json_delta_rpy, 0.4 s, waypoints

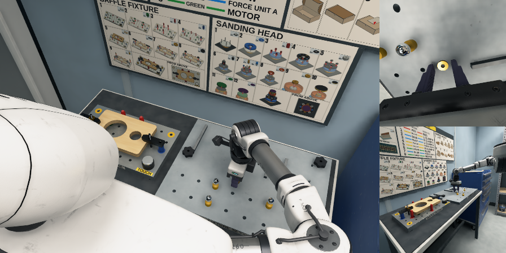R 657 -130 39, 0 0 -100, 100 0 0, 36. Base. Camera 97 -208 887, 62 27 -74, 39 -92 0

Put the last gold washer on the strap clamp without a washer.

{"arm": {"position": {"x": -0.1, "y": 0.1, "z": -4.3}, "rotation": {"roll": 0.0, "pitch": -0.1, "yaw": 0.0}, "grip": 0.08}}
